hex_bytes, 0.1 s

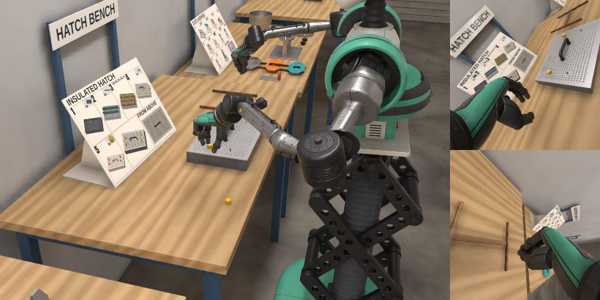R 85 694 1940, 23 93 30, -68 -7 73, 0, tips 15 48 122, 24 51 126, 5 46 123, -10 43 56, -22 42 51. L -35 689 1291, -15 99 8, 57 15 -81, 30, tips 15 -24 124, 24 -69 125, 6 -69 125, -10 -40 66, -22 -39 59. Base. Camera 831, 1 48 88, 100 -1 0

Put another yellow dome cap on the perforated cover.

800800800800800800FF38008008008008008008008008008008008008008008008048FF8057B58378D3B0C800800800800800800800800800800800800800800800800800800
